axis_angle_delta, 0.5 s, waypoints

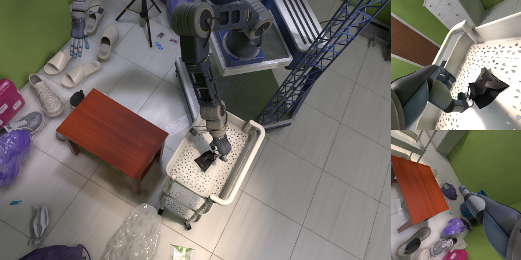R 830 -98 633, 2 10 -99, 36 93 10, 27, tips 47 87 62, 22 122 80, 4 131 84, -14 119 86. L 409 536 673, 0 0 -100, 36 -93 0, 18, tips 13 -18 91, 14 -61 92, 6 -37 62, -8 -34 56. Camera 794 877 1842, -25 -35 -90, -95 28 16

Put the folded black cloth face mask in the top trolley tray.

right gripper: 2.6; index: 0.0 0.0 0.0; middle: 0.0 0.0 0.1; ring: 0.0 0.3 -0.4
left position: 1.9 0.8 -2.6; rotation: 0.01 -0.01 -1.00 8.0; gripper: 1.9; thumb: 0.0 0.0 0.0; index: 0.0 0.0 0.0; middle: 0.0 0.0 0.0; ring: 0.0 0.0 0.0
